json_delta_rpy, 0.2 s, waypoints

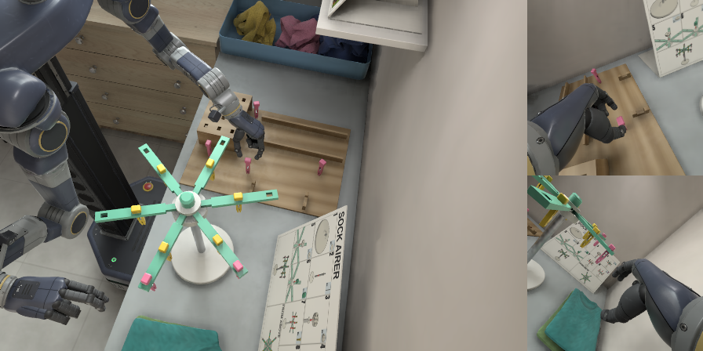R 254 -476 1053, 59 -2 -81, 79 21 57, 70, tips 15 4 125, 24 89 126, 6 89 125, -10 40 66, -21 39 60. L 441 70 892, 3 -34 -94, -100 -9 0, 22, tips 15 -21 125, 15 -72 125, 7 -43 74, -10 -40 66, -21 -39 59. Base. Camera 623 -575 1893, -10 50 -86, 97 25 3

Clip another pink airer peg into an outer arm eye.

{"right": {"position": {"x": 0.2, "y": 0.1, "z": 0.0}, "grip": 0.74, "thumb": {"thumb_x": 0.0, "thumb_y": 0.1, "thumb_z": 0.0}, "index": {"index_x": 0.1, "index_y": 0.2, "index_z": 0.0}, "middle": {"middle_x": 0.0, "middle_y": 0.2, "middle_z": 0.0}, "ring": {"ring_x": 0.0, "ring_y": 0.1, "ring_z": 0.0}, "little": {"little_x": 0.1, "little_y": 0.0, "little_z": 0.0}}, "left": {"position": {"x": -0.1, "y": -0.1, "z": -0.9}, "rotation": {"roll": 0.0, "pitch": 0.0, "yaw": 0.5}, "thumb": {"thumb_x": 0.6, "thumb_y": 0.8, "thumb_z": -0.3}, "middle": {"middle_x": 0.0, "middle_y": -0.8, "middle_z": -0.7}, "ring": {"ring_x": 0.0, "ring_y": 0.0, "ring_z": 0.1}, "little": {"little_x": 0.0, "little_y": 0.0, "little_z": 0.1}}, "base": {"forward": -0.1, "left": 0.0, "turn_left": 0.0}}
